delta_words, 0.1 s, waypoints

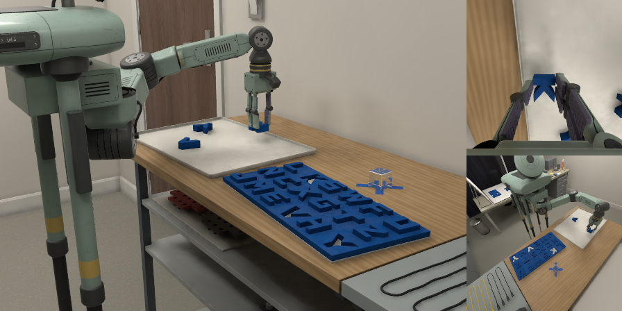R 73 450 1776, 0 100 0, -83 0 -56, 39. Base. Camera 517, -1 30 95, 100 2 0

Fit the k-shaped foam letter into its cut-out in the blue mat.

R right 3 up 6 near 8 ccw 5 close 1 B500500500
